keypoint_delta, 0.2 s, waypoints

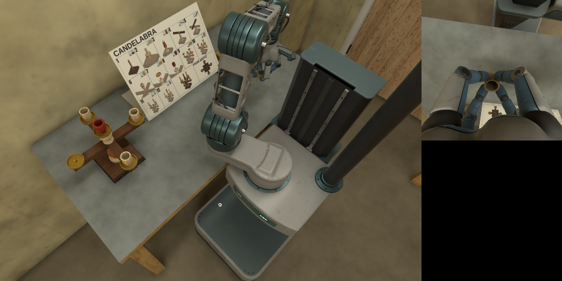R 202 782 775, 1 100 1, -99 1 -13, 24, tips 0 -21 156, 21 0 157, 0 22 157, -22 0 157. Base. Camera 938, 1 86 52, 100 -1 0

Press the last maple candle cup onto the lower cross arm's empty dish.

R451478464484500491512499506t500523487i465500477m500466478r534500478 B500500500
